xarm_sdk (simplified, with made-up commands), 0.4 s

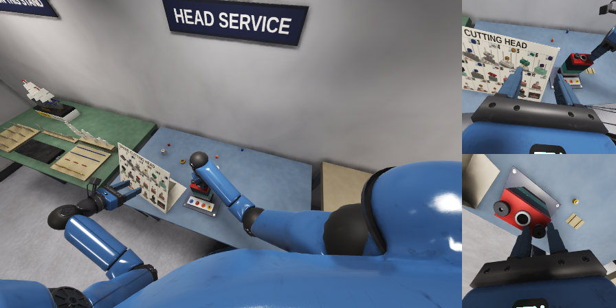R 477 26 999, 0 0 -100, 23 -97 0, 33. L 491 341 1101, 61 -55 -57, -67 -74 0, 64. Base. Camera 102 -17 1745, 58 -14 -80, -24 -97 0
right.set_servo_cartesian([476.8, 25.7, 999.1, -179.9, 0.2, 13.4])
right.set_gripper_position(301)
left.set_servo_cartesian([491.0, 341.3, 1101.3, 179.7, -54.9, -42.0])
left.set_gripper_position(578)
base.move(0.0, 0.0, 0.0)

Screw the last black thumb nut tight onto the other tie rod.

right.set_servo_cartesian([475.8, 25.1, 998.8, -179.9, 0.2, 13.4])
right.set_gripper_position(2)
base.move(-0.1, -0.1, 0.0)
